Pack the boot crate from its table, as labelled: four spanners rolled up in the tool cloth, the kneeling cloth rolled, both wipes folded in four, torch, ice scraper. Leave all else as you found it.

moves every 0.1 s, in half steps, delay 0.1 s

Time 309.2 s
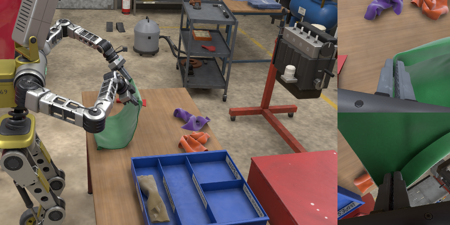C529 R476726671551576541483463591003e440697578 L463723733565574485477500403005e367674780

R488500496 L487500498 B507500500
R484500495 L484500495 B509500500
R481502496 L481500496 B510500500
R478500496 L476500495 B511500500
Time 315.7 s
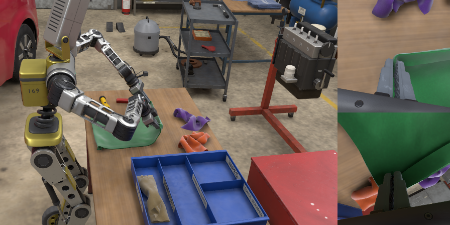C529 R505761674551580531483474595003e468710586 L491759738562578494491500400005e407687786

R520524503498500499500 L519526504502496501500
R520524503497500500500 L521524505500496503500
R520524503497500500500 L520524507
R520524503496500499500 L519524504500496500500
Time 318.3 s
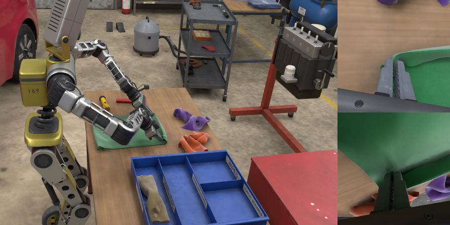C529 R509779675558577527480481596003e466718591 L495778738567574499498500400005e413701781

R490500497499500494500 L494492501
R490502497499500494500 L493496500500500497500
R490502497501500496500 L491500498501500496500
R491502498502500494500 L491502498501500496500
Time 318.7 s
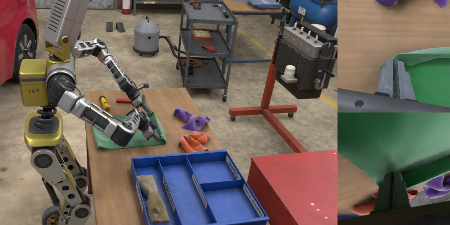C529 R507779674561575528479481596003e465719590 L494776738567574499498500400005e411700782

R491500498 L491500498
R494500498500500497500 L493500500500500497500
hold
hold
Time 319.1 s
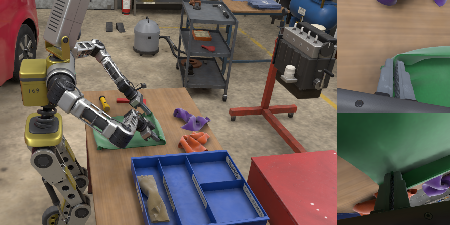C529 R505779674563573528479481596003e465720589 L492777738569572499498500400005e409701783

hold
L503502500500500500504
L502502497500500500511
hold
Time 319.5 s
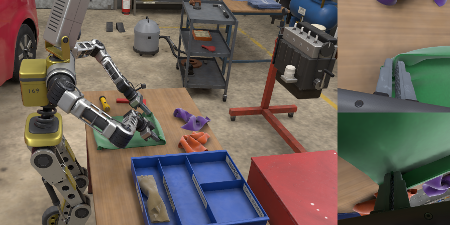C529 R505779674563573528479481596003e464721589 L492777738570572499498500400016e409701783

L501500498500500500504
L498496499
L494490498
L488480496501498498500
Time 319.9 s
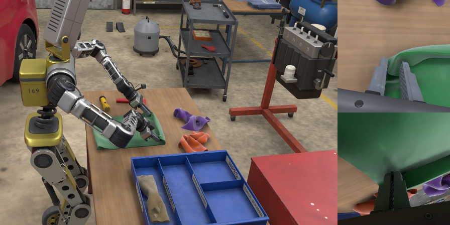C529 R505779674563573528479481596003e464721589 L492776737569572499498500400020e409702783

L485472494500496497520
L489466492501492496500
L497462488501488496530e506492499
L509462477500484493500e525496489
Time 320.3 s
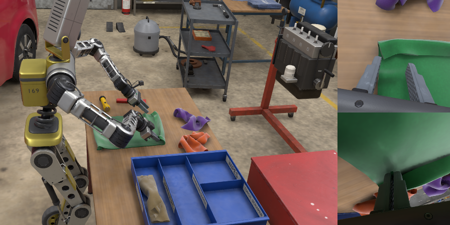C529 R505779674563573528479481596003e464721589 L489770736571570502502500400055e407700784

L522466469500482490526
L539474464500480490500
L546484467502482491500
L531492478501490496500
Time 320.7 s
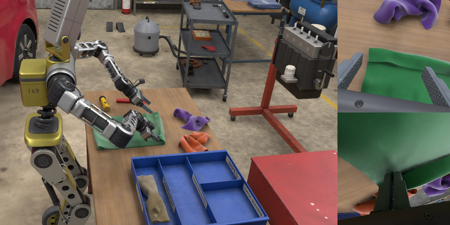C529 R505779674563573528479481596003e465721589 L495763729575566512516500401095e415701780

L510498493501496498500
hold
hold
R500502500500500500514
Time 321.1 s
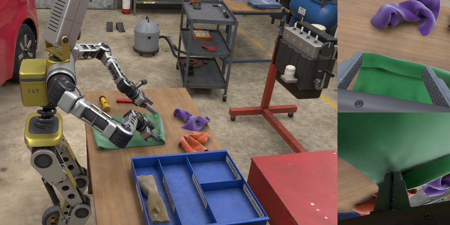C529 R505779674563573528479481596003e465721589 L498763728575564515519500402095e419703776

R502502501500500500512
hold
hold
hold
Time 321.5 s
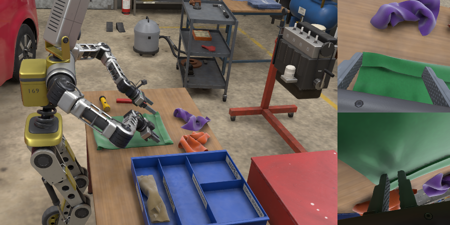C529 R506779674563573528479481596015e465721589 L498763728575564515519500402095e419703776

R497498500500500500503
R494494501
R493490500
R490482497
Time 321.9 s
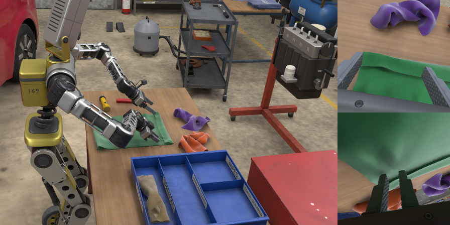C529 R505778674563573528479481596018e465721589 L498763728575564515519500402095e419703776

R484474495501502506506
R484468495503506510500
R485466497506510512500
R490478500
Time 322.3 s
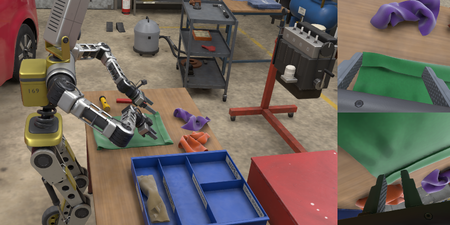C529 R502772673560575528482478596024e465719587 L498763728575564515519500402095e419703776

R497492500502504504500
R500500500
R500500500500500500500
R500500500500500500505 L500500500500502500496
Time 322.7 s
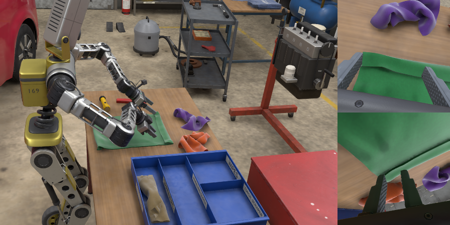C529 R501770673559576527486476596024e465718587 L498763728575564515519500402095e419703776

R502498501505508506500 L503500500504512505500
R506494502511518515500 L504502501508522509496
R508492503513522519500 L508502503510528510500
R509492504512522521500 L507504500512530511496
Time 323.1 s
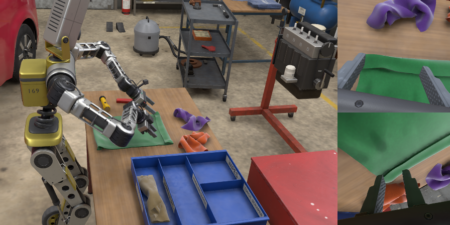C529 R502769674556579527496471595029e465718587 L498763728574567509508505400087e419701777

R508492503512522521500 L507502500512530511500e501470506
R508492503511522518504 L506502502512530511496
R509492504511522518500 L505502504510530510500
R508492506513522519500 L505504504512528511496
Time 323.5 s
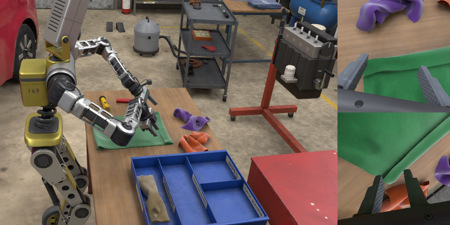C529 R503768674548584525516463592033e466718589 L500764728569572499485513402079e419695778

R508492506513522519500 L503504502512528511500
R506492505511522518504 L504504501512530511496e511466495
R508494506511524518500 L503504502510530510500
R508496506511524518500 L505502504510530510496
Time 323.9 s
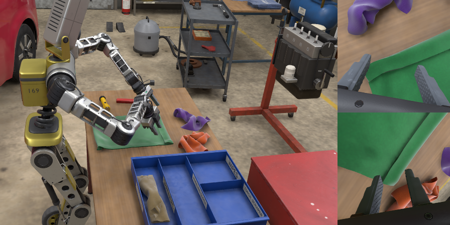C529 R505766675541588526536458583037e466718591 L501765729562578491463519409071e420690778

R506500505509524519500 L505502504512528511500
R508500503505526516500 L505502504512528511496
R508500503505526516500 L505502504512530511500e513482489
R508502503505526516503 L504502505512530511496e506498495
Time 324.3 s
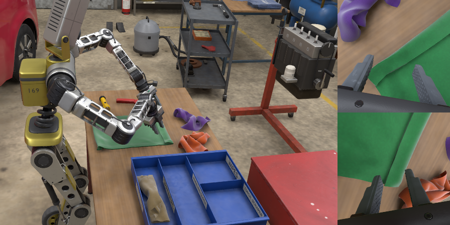C529 R507766676534591525556460572037e467719593 L502765729554583485443523421063e423683776

R509502504505526516500 L505502504512530511500e506504495
R508502503505526516500 L503504502512530511496e506506495
R508500503507526518500 L503502502512530511500
R508500503507526518500 L502502504512530511497
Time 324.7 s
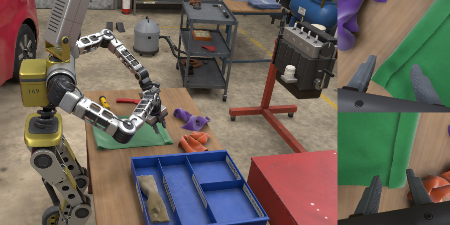C529 R508766677527594523574465558040e467720597 L503766730543588482426524437055e425683774

R508502506505526516500 L504502505512530511500
R508504506505526516503 L502504504510530510496
R507504508505526516500 L502504504510530510500
R507504508505526516500e503494517 L504502505512528511496
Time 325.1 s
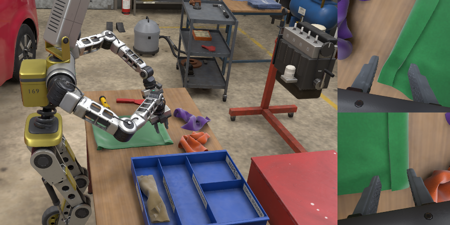C529 R510767678519595523587473540043e467721601 L503766731532593481412521457048e427684772

R508502506505526516500 L504502505512528511500
R506500505507524515500 L504504505510528510500
R503500502505514511500 L502504504506518505500
R502500501502506504504
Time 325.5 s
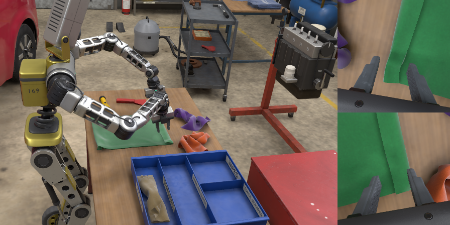C529 R511767679512596524596482523043e468720604 L504767732522596483404517477044e431685769

hold
R499498502500500500497
R500500500
hold
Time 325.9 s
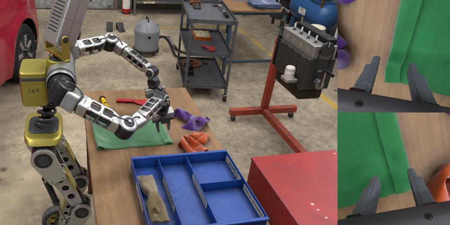C529 R511767680512596525596483522044e468720604 L504767732522596483404518478044e431686768

hold
R509506502498500503496 L504508501501500508495
R515514503495500506492 L507516500502500514491
R519516504496500509500 L508520499503500517500
R518516503497500508496 L508518499503500517495
